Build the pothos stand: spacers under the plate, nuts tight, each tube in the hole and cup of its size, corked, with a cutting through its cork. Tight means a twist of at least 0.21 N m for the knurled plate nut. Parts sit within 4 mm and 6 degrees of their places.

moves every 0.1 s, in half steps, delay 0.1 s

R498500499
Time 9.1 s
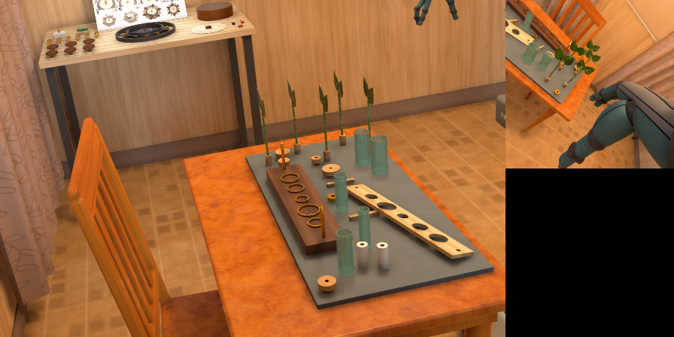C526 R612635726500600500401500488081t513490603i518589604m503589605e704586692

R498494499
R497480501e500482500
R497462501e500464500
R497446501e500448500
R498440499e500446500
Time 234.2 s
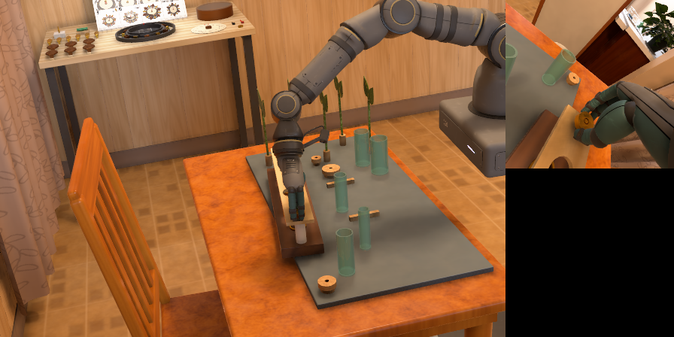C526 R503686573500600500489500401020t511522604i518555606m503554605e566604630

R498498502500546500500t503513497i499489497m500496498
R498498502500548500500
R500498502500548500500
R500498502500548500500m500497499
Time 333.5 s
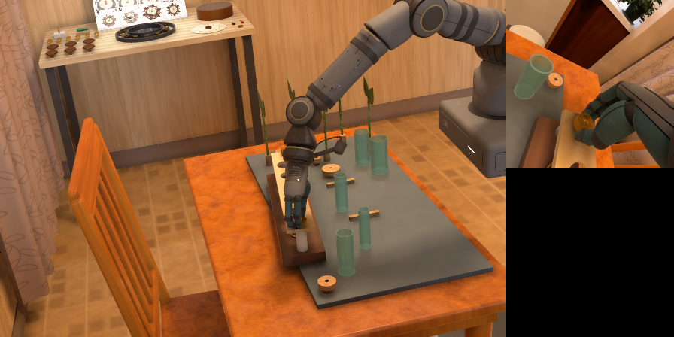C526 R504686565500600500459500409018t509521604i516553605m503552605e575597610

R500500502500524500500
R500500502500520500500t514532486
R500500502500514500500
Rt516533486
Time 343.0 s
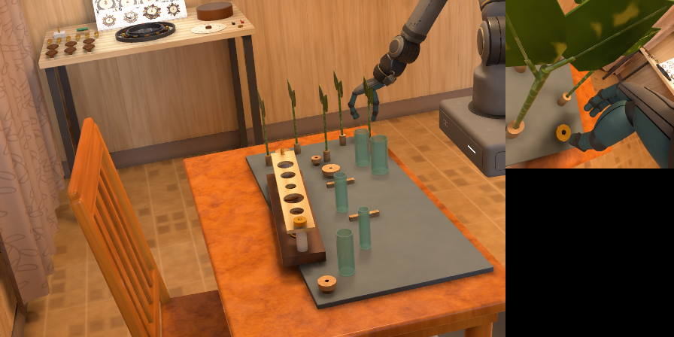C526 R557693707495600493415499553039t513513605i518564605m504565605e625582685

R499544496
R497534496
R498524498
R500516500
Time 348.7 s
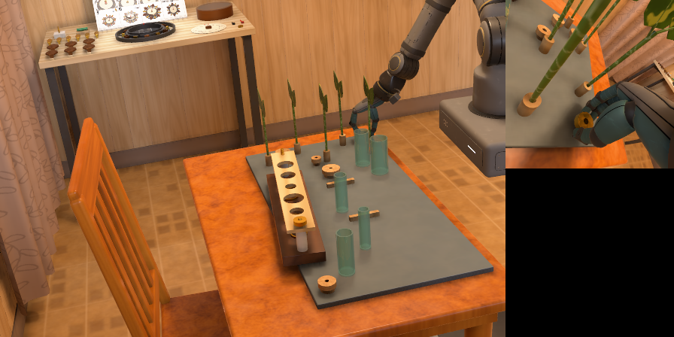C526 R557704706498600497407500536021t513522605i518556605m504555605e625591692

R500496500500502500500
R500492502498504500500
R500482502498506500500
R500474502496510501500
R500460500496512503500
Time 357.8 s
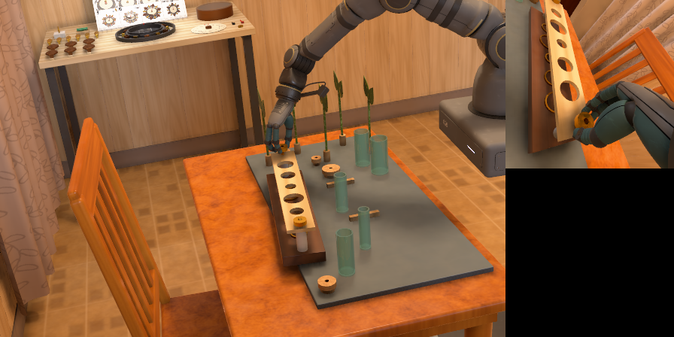C526 R499684653500600500432500427020t513522605i518555605m503554604e571592643

R498502500
R498502500
R500504500
hold
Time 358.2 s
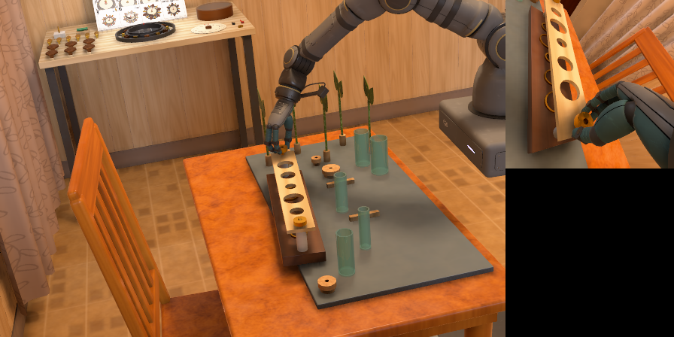C526 R498684653500600500432500427020t514522605i518555605m503554605e571593643

R500502500
hold
hold
R500500500500504498500
R500500500500510498500
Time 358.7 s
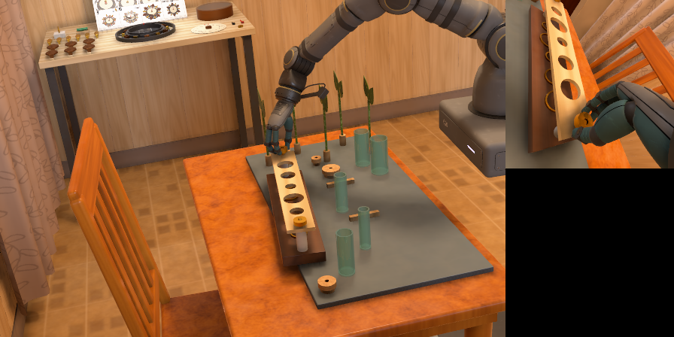C526 R498685653500600500431500427020t513521605i518555605m503554605e571593643

R500498500500518500500
R500498500500528500500
R500498500500536500500
R500500500500544500500
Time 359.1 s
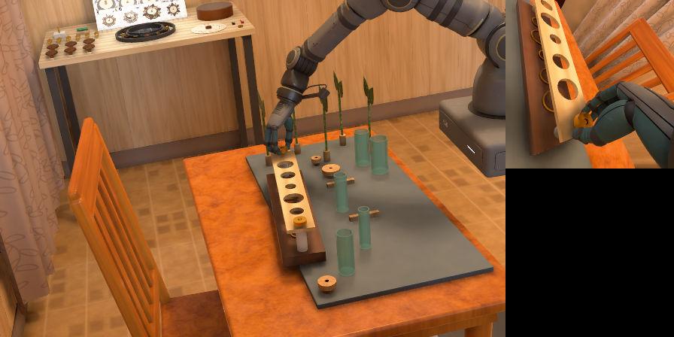C526 R498685653500600500423500436021t513521605i518555605m503554605e572592642

R500498500500548500500
R500500500500548500500
R500498500500548500500
R500498500500548502500
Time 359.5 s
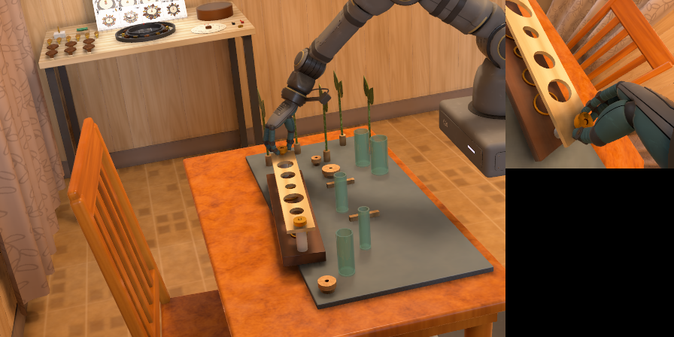C526 R498685653500600500409500459021t513521605i518555605m503554605e574588639

R500498500500550502500e511484473
R500498500500550500500
R500500500500550500500
R500500498500548500500
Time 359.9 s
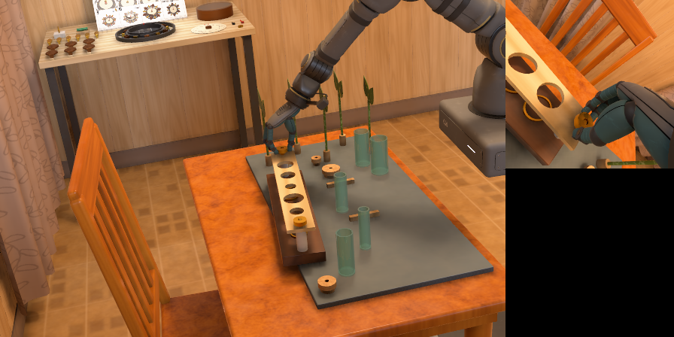C526 R498685653500600500401500488021t513521605i518555605m503554605e576585635

R500500500500544500500
R500498500500536500500
R498498500500528500500
R498498500500518500500t503509498
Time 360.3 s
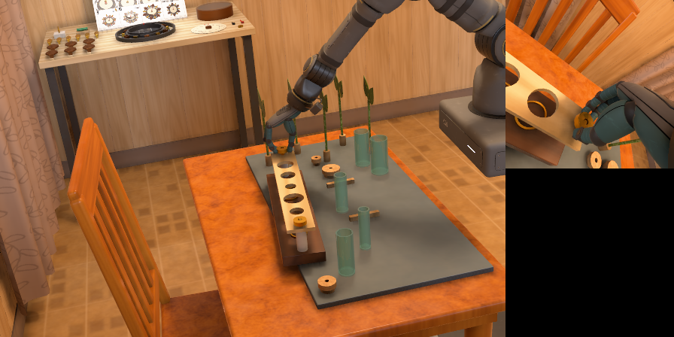C526 R498685653500600499401500513021t512522605i518555605m503554605e577584632

hold
hold
hold
hold
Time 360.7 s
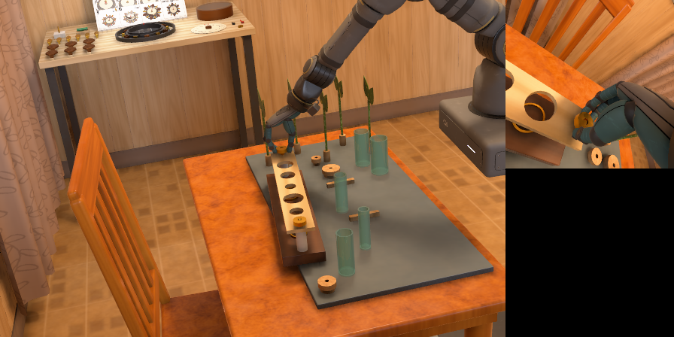C526 R498685653500600499402500519021t513522605i518555605m503554605e577584630

R500500502500506500500
R502500502500510500500
R502500500500520500500
R502500500500526500500
R500502498500534500500
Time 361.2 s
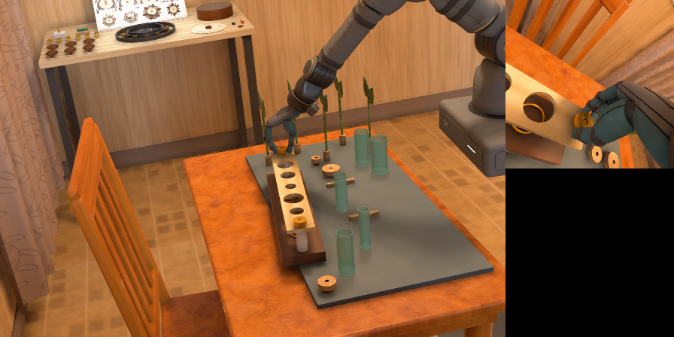C526 R499685653500600499403500524020t513522605i518555605m503554605e577584628

R500502500500538500500
R500502498502540500500
R500502498502542500500
R500502498502542500500
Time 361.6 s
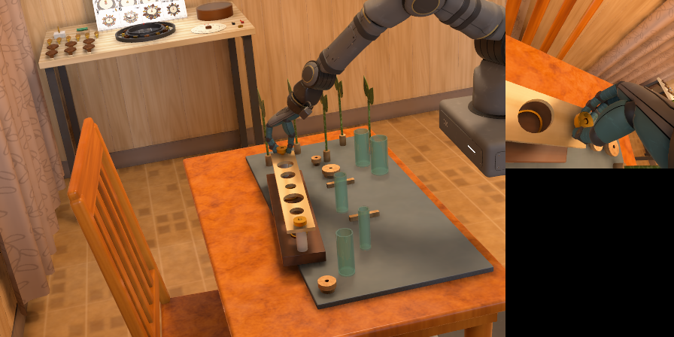C526 R499685653500600499410500544020t513522605i518555605m503554605e577590614

R498502498500544500500
R498500498500546500500
R498500498500548500500
R500500500502550500500
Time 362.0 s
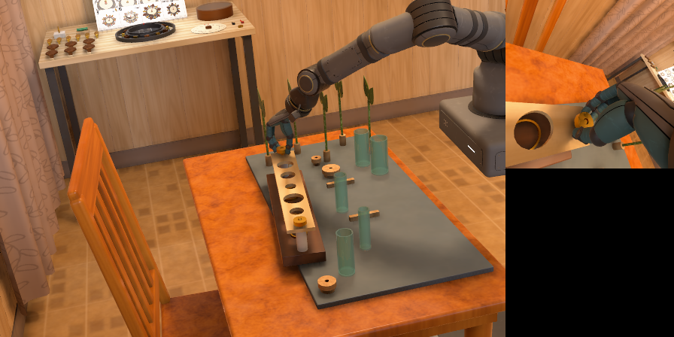C526 R498685653500600499425500566020t513522605i518555605m503554605e578603599

R500502500502550500500
R500502500502550500500
R500502502500552500500
R500500502500552500500
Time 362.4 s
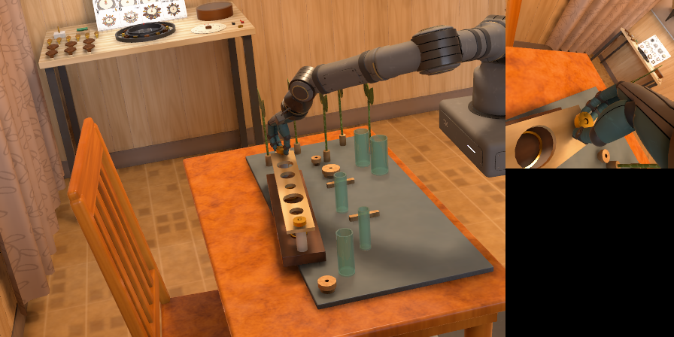C526 R498685653500600500447500585020t513522605i518556605m503554605e579615593

R500500502500552500500e487548509
R500500500500550500500e481544516
R500502500500550500500
R498502502500550500500
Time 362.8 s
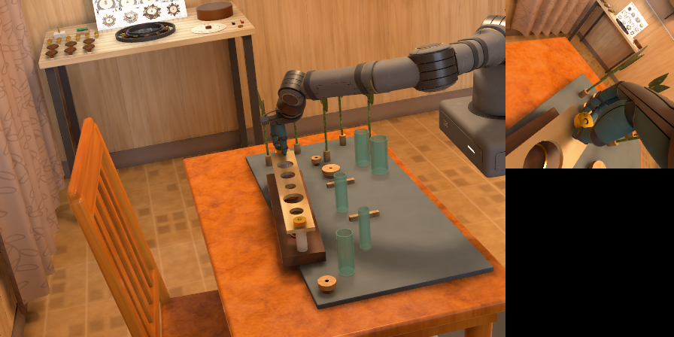C526 R498685653500600500475500597020t513522605i518556605m503554605e577624594

R498502502500550500500
R498500500500546500500
R500502500500540498500
R500502500500530500500
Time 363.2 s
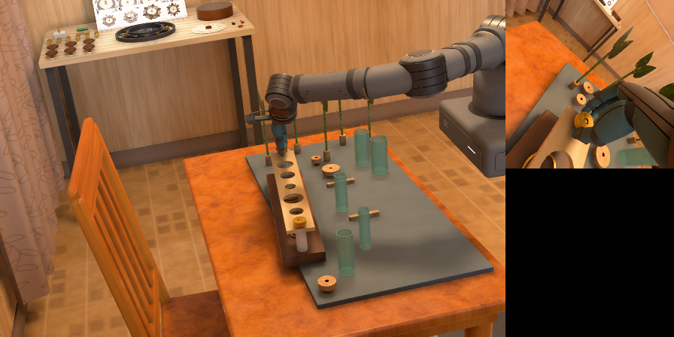C526 R498685653500600501505499600020t513522605i518556605m503554605e573627600

R500502500500520500500
hold
R498500500498504500500
hold
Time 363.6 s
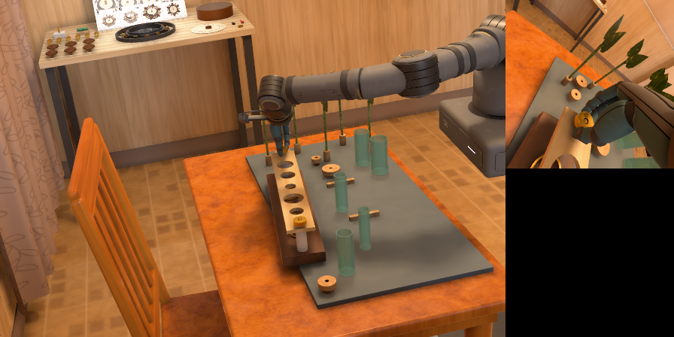C526 R498685653500600501519499598020t513522605i518556605m503554605e571628603

hold
hold
R500502500t501504499i499497499m500498499
Rt500499500i500499500m500499500
Ri500501500m500501500
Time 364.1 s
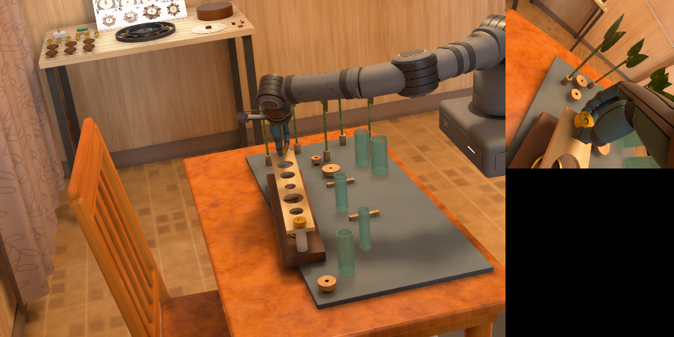C526 R498685653499600500520500598021t513522605i518556605m503554605e570628604

Rt500498500i500502500m500502500
Rt500498500i500502500m500502500
Rt500497500i500502500m500503500
Rt500492500i500508500m500509500
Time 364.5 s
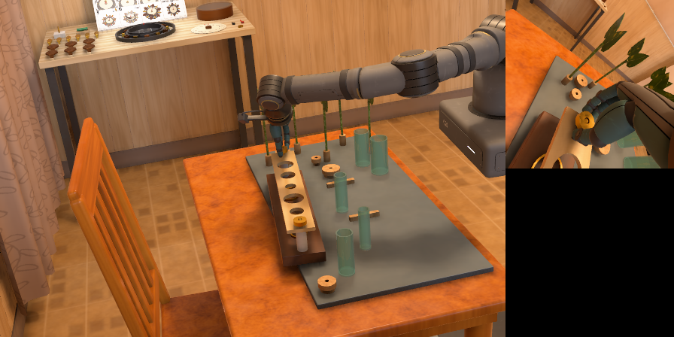C526 R498685652500600500519500598026t513520605i518559605m503557605e570628603

Rt500489500i500512500m501513500
Ri500509500m501510500
hold
Rm500501500
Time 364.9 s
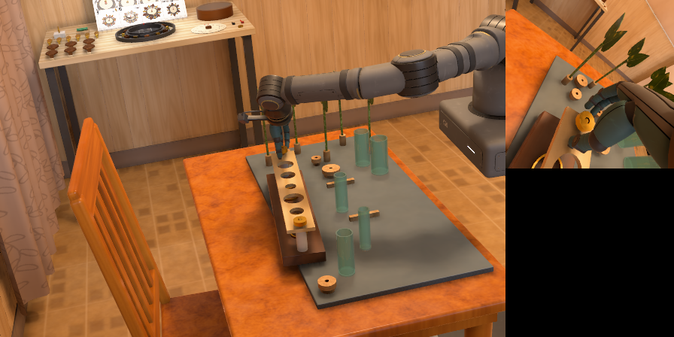C526 R498685652500600500519500598047t513510605i518569605m504569605e570628604

Rt500500499i499500500
R500498502500498500500
R500498502500492500500
R500498502500480500500
R500496500500468500500
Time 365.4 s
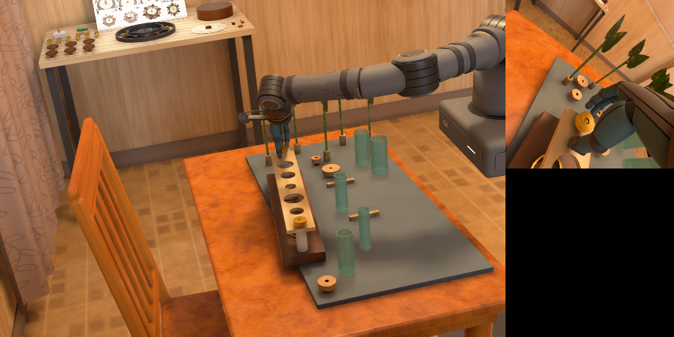C526 R498685653500600500517500599048t513509604i517570605m504570605e571628603

R500496500500456500500
R502496500500444500500e530484457
R502496502500438500500
R502496500500434500500
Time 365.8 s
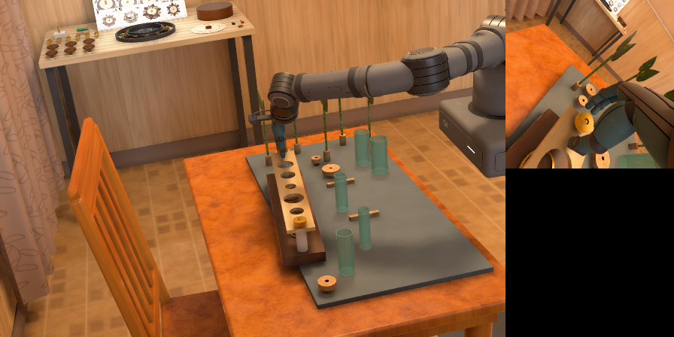C526 R498685652500600500490500599048t513509604i517570605m504570605e574626598

R500496502502434500500
R500498502502432500500
R500500502500432500500
R500500500500434500500e504420520
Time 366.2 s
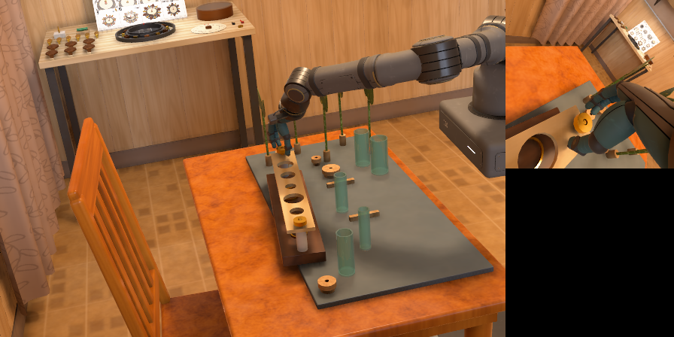C526 R498684652500600500451500587048t513509604i517570605m504570605e579618593

R500500502500436500500e497412537
R500500502500438500500e494406558
R500500502500440500500
R502500500500444500500
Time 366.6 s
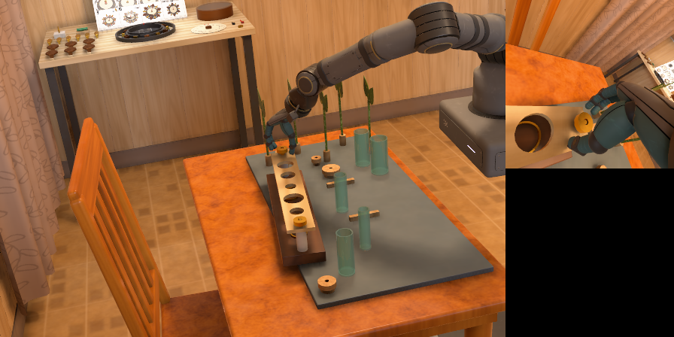C526 R498685652500600500422500563048t513509604i517570605m504570605e579604598

R500498500500446500500
R500496502500448500500
R498496502500448500500e498446619
R498494502500446500500
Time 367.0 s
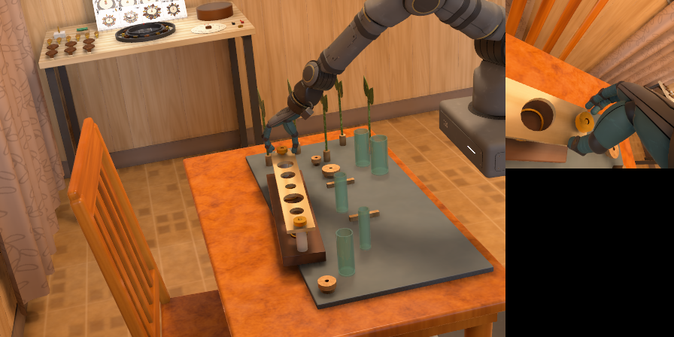C526 R499685652500600500406500535048t513509604i517570605m504570605e577588617

R498496500500442500500
R500498502500438500500
R500500502500434500500t500501500i500499500m500499500
R502502502498432500500
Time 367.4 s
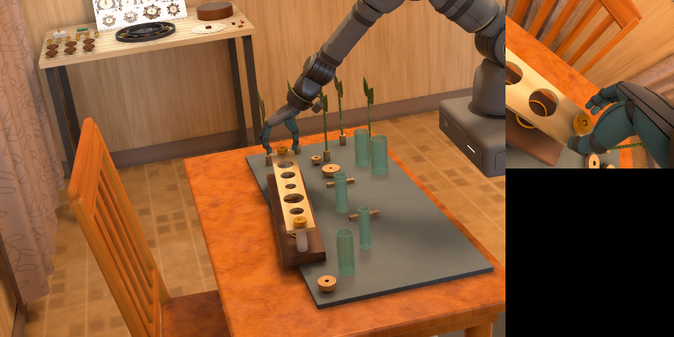C526 R498684653500600500400500502048t513509604i517570605m504570605e577584631

R502502500498432500500t500502500
R502500500500432500500t500507500i500496500m500498500
R502502502500432498500t500501500i500499500m500499500
R500502502500434498500t500505500i500497500m500498500
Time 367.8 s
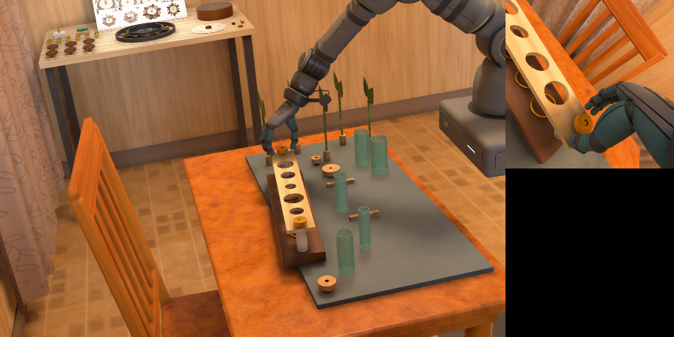C526 R499684652499600500408499462042t513513604i517567605m504568605e575586637

R500502502500438498500t500501500m500498500
R500502500500444500500t500502500
R500502500498454500500t500506499i500495499m500497499
R500502500498466500500t500501500i500499500m500499500
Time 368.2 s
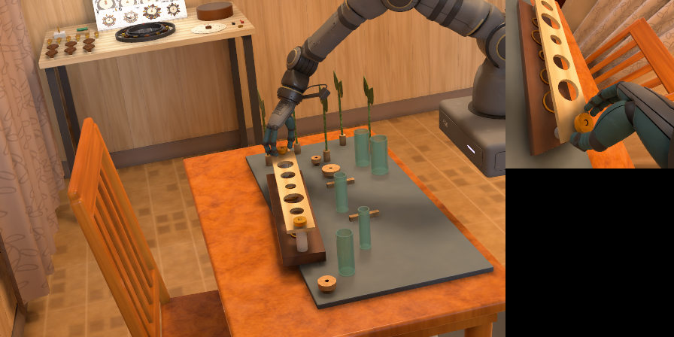C526 R499685652500600500428500431038t513515604i517565605m504566605e572591642

R500500500500480500500t500504500i500496500m500498500
Rt500497500i500501500m500499500
R500498500500498500500t500497500
hold
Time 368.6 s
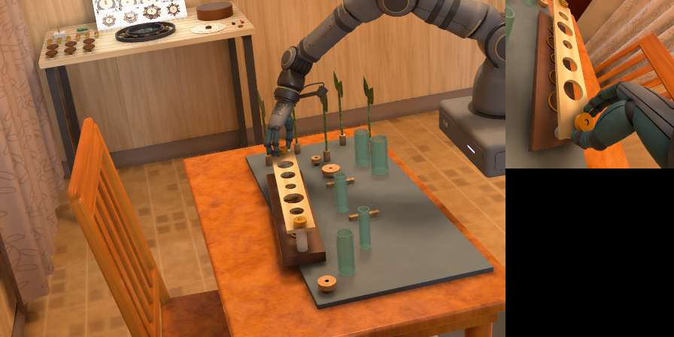C526 R499685652500600500437500423034t513517604i517563605m504564605e570594644

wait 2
Rt500504500i500496500m500495500
hold
Rt500504500i500496500m500495500
Rt500503500i500496500m500495500
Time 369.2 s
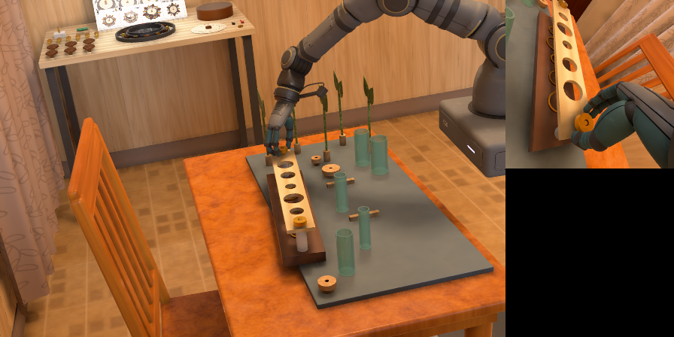C526 R499685652500600500437500423031t513517604i517561605m504560605e570594644

Rt500503500i500496500m500495500
Rt500503500i500496500m500495500
Rt500503500i500496500m499500500
Rt500498500i500496500m500501500
R500500502t500502500i500499500m500498500
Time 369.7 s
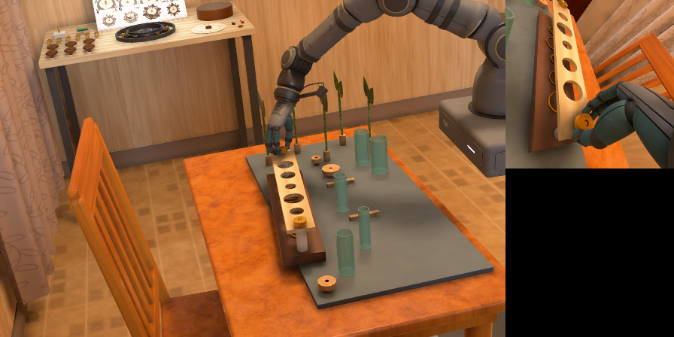C526 R499685652500600500437500423024t513520604i517556605m503556605e570594644

Rt500507499i500497499m500496499
Rt500505499i500498499m500497499
Rt500503499
Rt500503499i500497499
Rt500505499
R500500502500502500500
R500498502500506500500m500497499
R498498500500516500500
R500498500500526500500e507486484
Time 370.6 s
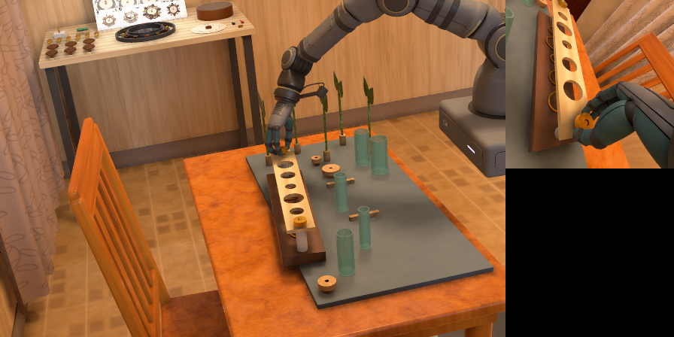C526 R499685652500600500436500423022t513521604i518556605m503556605e570594644

R500500500500536500500
R500500500500544500500
R500500502500550500500
R500500502500552500500
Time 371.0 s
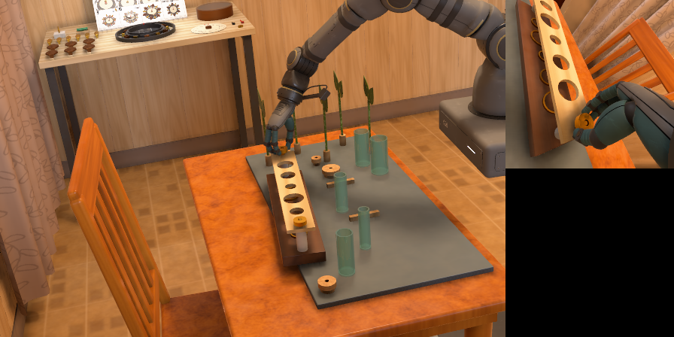C526 R499685652500600499422500437022t513521604i518556605m503556605e572591641

R500500502500552500500i500496499
R500498502500552500500t501505499
R498498500500552500500t501506499
R498500500500552500500
